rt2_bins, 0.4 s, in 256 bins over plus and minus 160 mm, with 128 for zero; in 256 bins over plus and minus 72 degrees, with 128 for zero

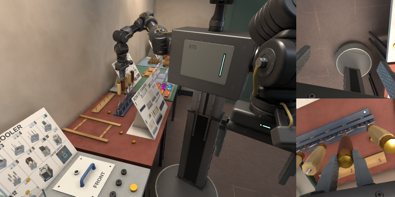R 18 -592 267, 0 1 -100, 98 18 0, 24. L 581 252 465, 0 0 -100, 0 -100 0, 110. Camera 917 219 747, -74 -48 -47, -56 83 3

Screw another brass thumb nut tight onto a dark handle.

0 128 128 128 128 128 41 255 128 128 128 128 128 128 0
